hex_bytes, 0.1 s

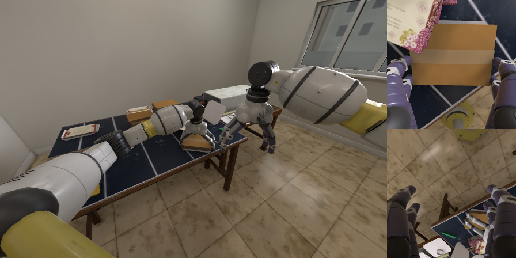R 259 417 529, 0 100 0, -100 0 3, 202, tips 29 -117 235, 29 116 235, -29 116 235, -29 -116 235. L 28 637 832, 4 97 24, 99 0 -17, 202, tips 29 126 228, 29 -124 230, -29 -126 229, -29 128 228. Camera 668, 0 52 86, 100 0 0

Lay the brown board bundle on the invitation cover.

7FF8028008008007FF0008008008008008008008008008008008008007F68067FE8008007FF000800800800800800800800800800800800800
